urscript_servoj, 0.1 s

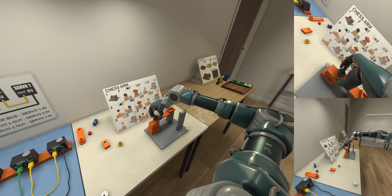R joints 107 100 -108 108 84 -53 3, 442 -460 906, -1 -1 -100, 100 10 -1, 32, tips 15 24 124, 24 70 125, 6 70 125, -10 41 63, -22 39 58. Torso joints 628. Base. Head -44 33. Camera 115 -68 1370, 60 -58 -54, -70 -72 0
servoj([1.8597, 1.7520, -1.8886, 1.8807, 1.4708, -0.9204, 0.0479])
rq_move(171)
set_thumb([0.015, 0.024, 0.124])
set_index([0.024, 0.070, 0.125])
set_middle([0.006, 0.070, 0.125])
set_ring([-0.010, 0.041, 0.063])
set_little([-0.022, 0.039, 0.058])
set_torso([0.628])
set_base([0.000, 0.000, 0.0000])
set_head([-0.7694, 0.5699])

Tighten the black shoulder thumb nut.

servoj([1.8578, 1.7053, -1.8938, 1.7229, 1.8478, -0.9714, -0.5658])
rq_move(172)
set_thumb([0.015, 0.023, 0.124])
set_ring([-0.010, 0.041, 0.065])
set_little([-0.022, 0.039, 0.059])
set_head([-0.7677, 0.5699])
